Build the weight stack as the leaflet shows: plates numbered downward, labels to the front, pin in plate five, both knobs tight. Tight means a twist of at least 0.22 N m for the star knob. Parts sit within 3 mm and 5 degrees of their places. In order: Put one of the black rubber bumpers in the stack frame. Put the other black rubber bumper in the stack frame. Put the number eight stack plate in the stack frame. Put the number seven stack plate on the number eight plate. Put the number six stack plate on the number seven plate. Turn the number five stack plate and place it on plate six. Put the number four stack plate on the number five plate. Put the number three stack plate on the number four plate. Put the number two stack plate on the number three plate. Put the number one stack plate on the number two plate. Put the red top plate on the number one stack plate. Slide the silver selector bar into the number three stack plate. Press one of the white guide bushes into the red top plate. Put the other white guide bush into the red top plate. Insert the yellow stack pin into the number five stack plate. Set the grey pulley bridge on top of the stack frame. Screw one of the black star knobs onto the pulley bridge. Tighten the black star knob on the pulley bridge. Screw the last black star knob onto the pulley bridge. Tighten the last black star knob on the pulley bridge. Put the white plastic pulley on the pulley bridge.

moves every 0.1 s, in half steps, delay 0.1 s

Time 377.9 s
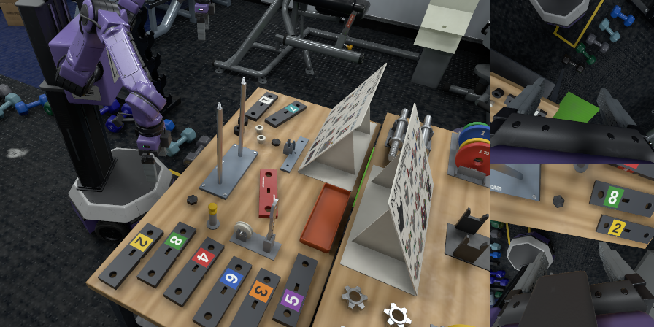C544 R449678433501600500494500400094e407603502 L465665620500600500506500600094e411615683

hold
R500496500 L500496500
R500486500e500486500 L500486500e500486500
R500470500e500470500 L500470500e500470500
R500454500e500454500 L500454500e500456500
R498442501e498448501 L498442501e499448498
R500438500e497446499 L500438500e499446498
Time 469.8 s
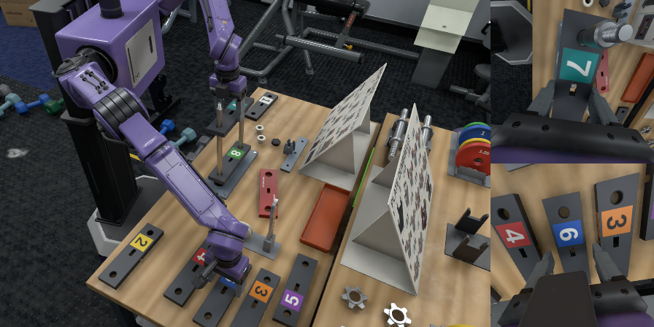C544 R500712364500600501588500453070e442614407 L499663472508600497590492457058e470584550

L494534501
L494530501
L494526501
L494518501
L494510501
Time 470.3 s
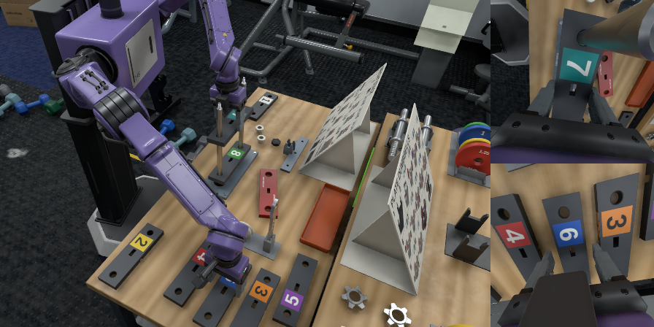C544 R500712364500600501588500453070e442614407 L499671472508600497590492457058e471586548

hold
hold
hold
L494498501
L495504503
L495516503499502498500
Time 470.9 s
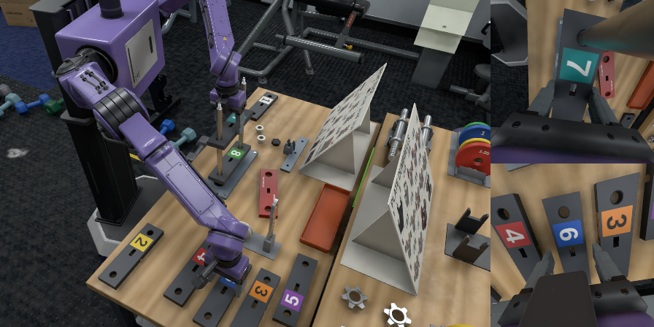C544 R500712363500600501588500453070e442614407 L499673472508600497590492457058e471587548

L495526503e512516498
L494536501e521526497
L494542501
L495546503e522532494
L495546503e523536496
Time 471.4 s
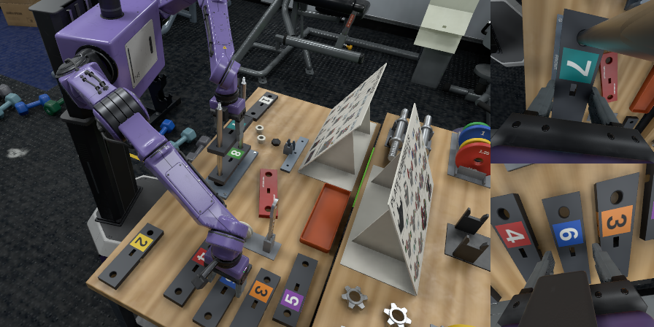C544 R500712364500600501588500453070e442614407 L499682472508600496590491457058e475592547

L495546503
L495546503
L495546503e516532491
L495546503e520538495
L495544503502502499500
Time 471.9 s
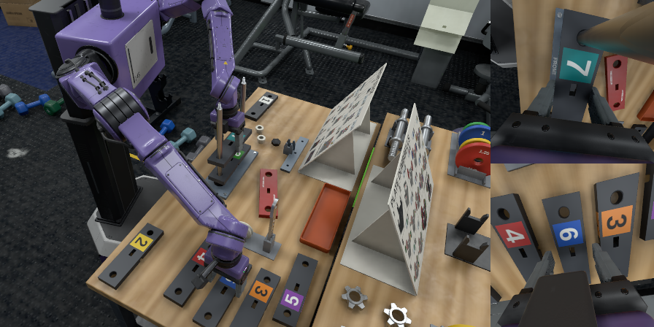C544 R500712363500600501588500453070e442614407 L499694472508600496590491457058e479600546

L495538503e517534497
L495530503
L495522503e514528501
L495514503
L495508503
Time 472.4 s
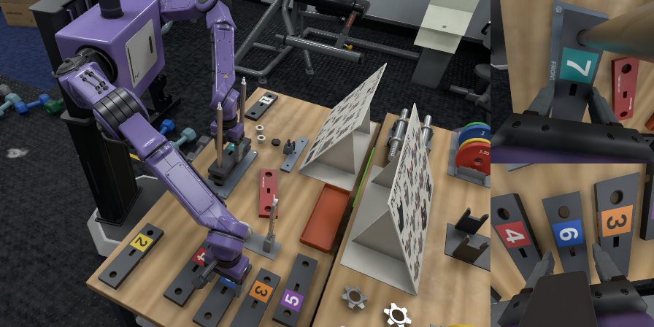C544 R500712363500600501588500453070e442614407 L499703472509600496590491457058e482607546

hold
L495498503
hold
hold
hold
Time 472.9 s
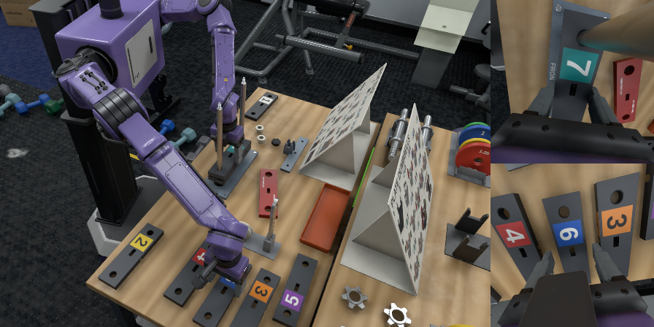C544 R500712363500600501588500453070e442614407 L499705472509600497590491457058e482608545

hold
L495500503498502501515
L495500503498502501514
hold
L498502501
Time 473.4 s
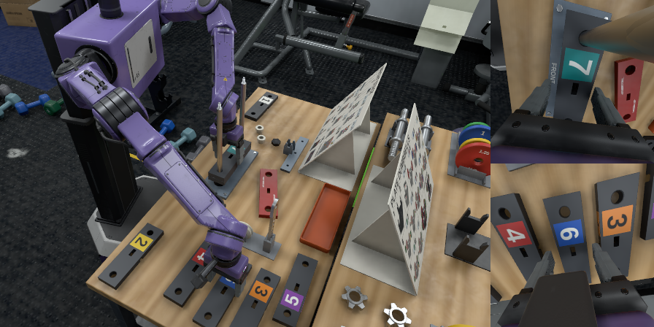C544 R499712364500600501588500453070e442614407 L499705473509600496590491457072e482608546

hold
hold
hold
hold
hold
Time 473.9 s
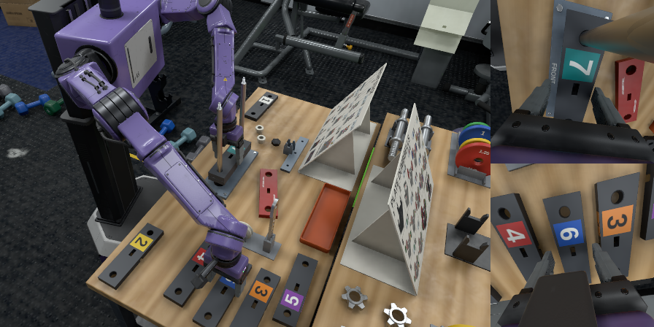C544 R499712364500600501588500453070e442614407 L499705473508600496589491456072e482608546

L502502499
hold
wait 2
L500494500
L500486500
L498474501
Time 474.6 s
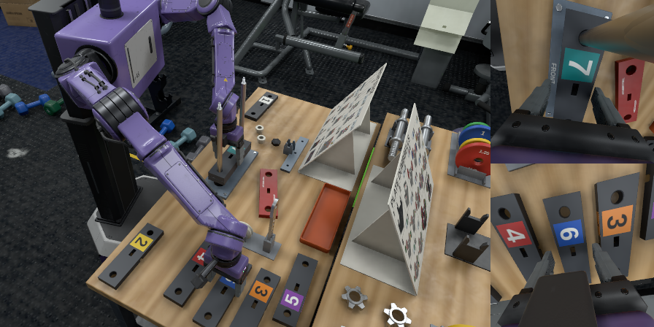C544 R499712364500600501588500453070e442614407 L499705472508600496589491456072e482608546

L495464503
L484458509
L471458519
L454466529
L439474539e490450527
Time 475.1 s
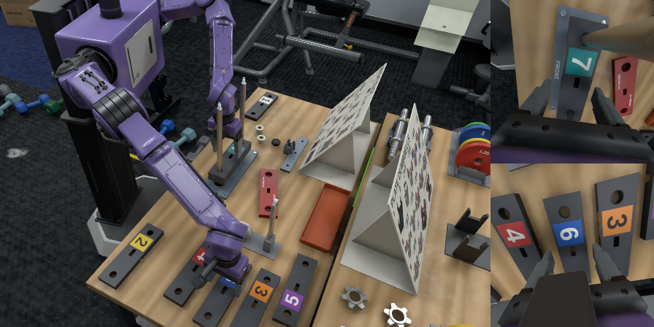C544 R499712364500600501588500453070e442614407 L497698474509600496589491456072e481602548

L432480546
L434484554
L449488564
L470492572502500503500e503466549
L498494586503500505500
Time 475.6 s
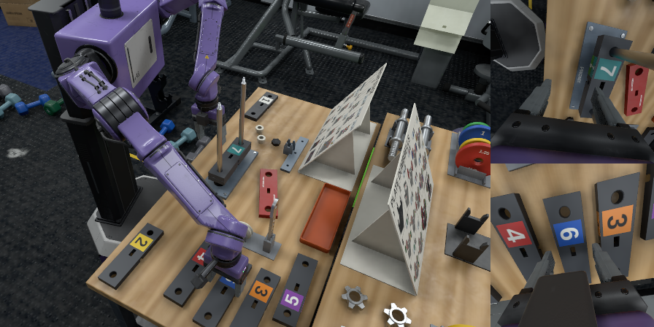C544 R499712364500600501588500453070e442614407 L482693486509600496589490456072e478589557

L522498596504498507500
L539500604505498509500e525494592
L545500608505500509500
L548502608504500507500
L551504605504500507500
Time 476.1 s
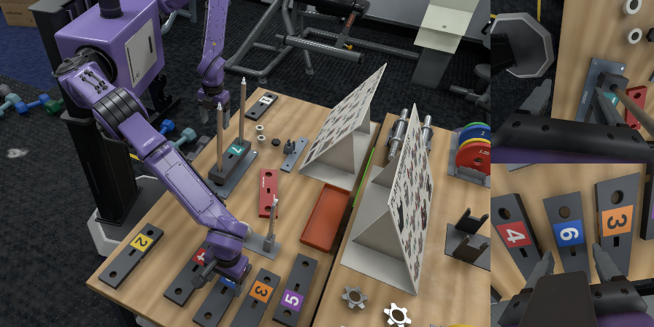C544 R499712364500600501588500453070e442614407 L487692505504600498590495457072e482587572

L556506602e514512593
L559510600504502502500
L564514600
L564518597503504501500
L567516593e498530582
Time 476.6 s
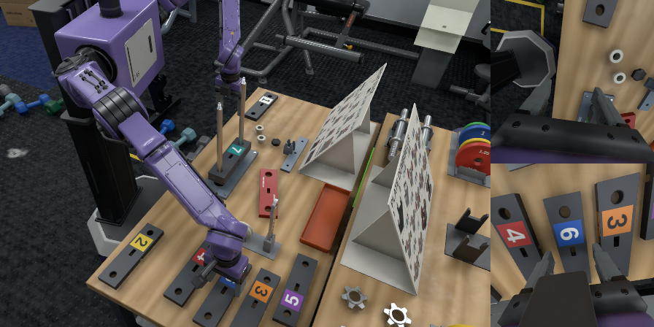C544 R499712364500600501588500453070e442614407 L499694527501600499590499456072e484589593

L569516592500504500500
L570516594
L570516594502504499500
L570516594
L568516590502504499500e491532556
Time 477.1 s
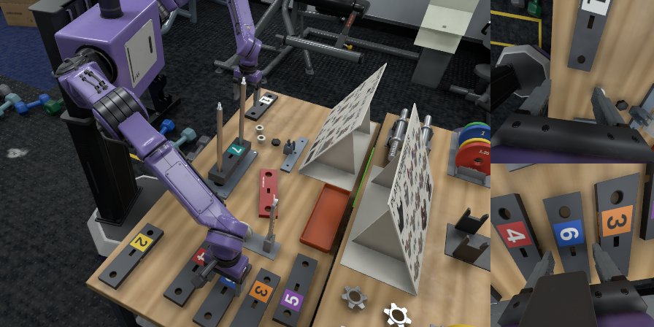C544 R499712364500600501588500453070e442614407 L514697548501600499589499454072e483595611

L561514583
L553514573
L541510555
L529506539500502500500
hold
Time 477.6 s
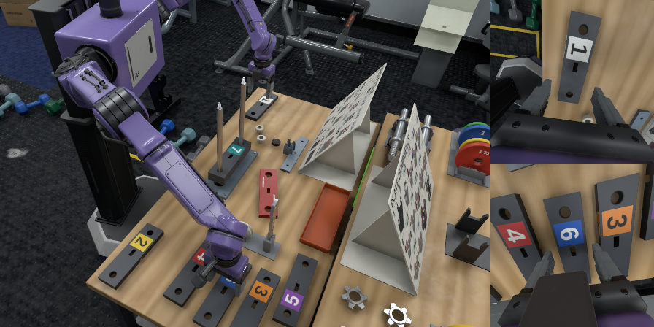C544 R499712364500600501588500453070e442614407 L527701566501600500588499452072e481601621

L505502509
hold
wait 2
R500500500
R500504500
R501508502
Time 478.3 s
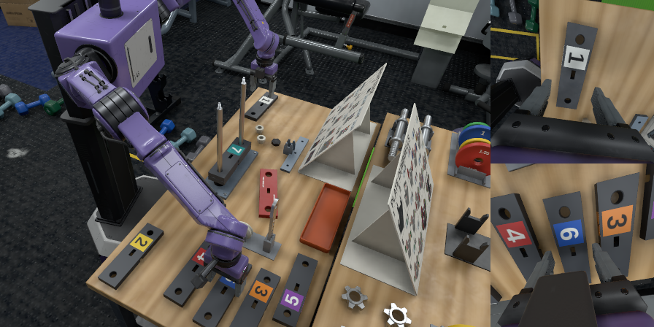C544 R499712364500600501588500453070e442614407 L529701569500600500587499451072e480602622

R501512502
R501516502499500498500
R500520500
R500520500
R500520500
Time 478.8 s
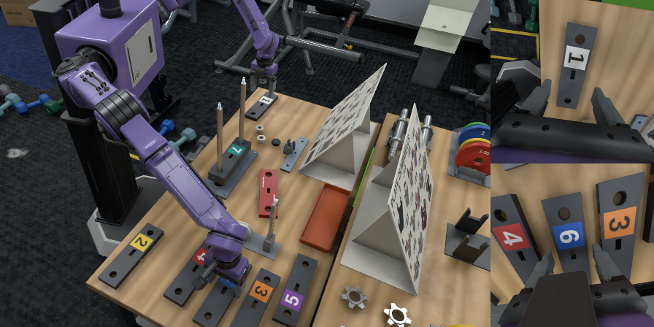C544 R500715364501600501589500453070e443617407 L529701569500600500587499451072e480602622

R500518500
R500516500
R500512500
R500508500
hold
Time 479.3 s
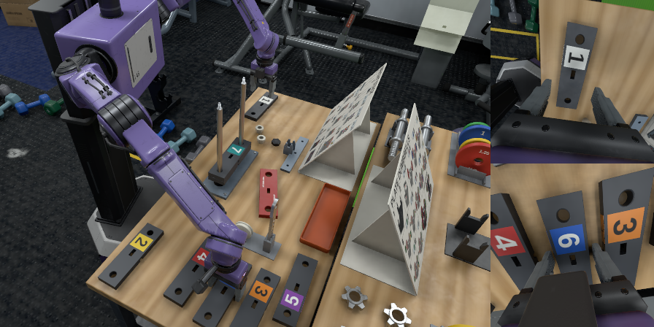C544 R500719364501600501588500453070e444619407 L529701569500600500587499451072e480602622

hold
hold
R500500500500500500460
R500500500500500500460
R500500500500500500460
